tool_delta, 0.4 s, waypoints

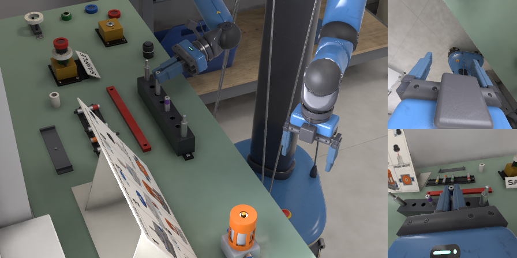R -68 1017 1390, -82 25 -52, -53 0 85, 11. L 281 998 1066, 0 100 0, -87 0 49, 94. Base. Camera 1980, 2 65 76, 100 -2 0

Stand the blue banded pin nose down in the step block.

R497501500500499500489 L500500500 B500500500
